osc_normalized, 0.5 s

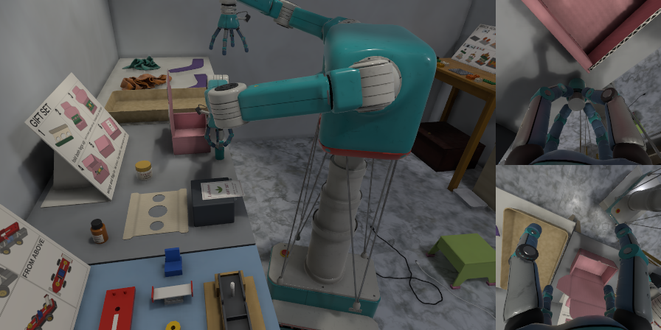R 498 -300 1077, 0 0 -100, 0 100 0, 126, tips 0 -73 123, 72 0 123, 0 72 123, -72 0 123. L 457 21 818, 0 0 -100, 40 -92 0, 26, tips 0 16 123, 19 0 123, 0 -23 123, -19 0 123. Base. Camera 189 986 1365, 14 -83 -54, -98 -18 3

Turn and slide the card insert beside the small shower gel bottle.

[0.000, 0.000, 0.000, 0.000, 0.000, 0.000, -1.00, 0.000, 0.000, 0.000, 0.000, 0.000, 0.000, 0.000, 0.000, 0.000, 0.000, 0.000, 0.000, 0.000, 0.000, 0.000, 0.000, 0.000, 0.000, 0.32, 0.000, 0.046, 0.001, 0.036, 0.000, 0.000, 0.000, -0.013, -0.003, -0.037, 0.000, 0.000, 0.000, 0.000, 0.000]
